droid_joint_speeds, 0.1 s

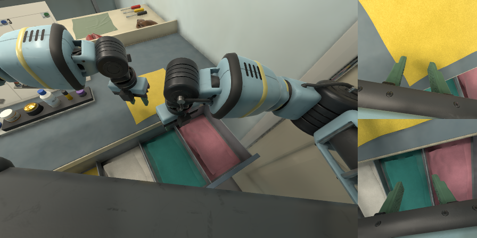R joints 108 11 -82 107 -108 94 -122, 433 40 854, 13 9 -99, 58 -82 0, 56. L joints 125 44 -101 111 80 -77 66, 517 191 850, 18 -2 -98, -5 -100 1, 43. Torso joints 356. Base. Head 6 57. Camera 201 7 1243, 54 5 -84, 10 -100 0

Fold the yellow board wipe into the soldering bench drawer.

[0.07, -0.20, 0.04, -0.47, 0.06, -0.03, -0.25, 0.49, 0.17, -0.30, -0.14, -0.84, 0.46, -0.02, -0.01, 0.57, -0.006, 0.000, 0.000, 0.00, 0.00, 0.00]
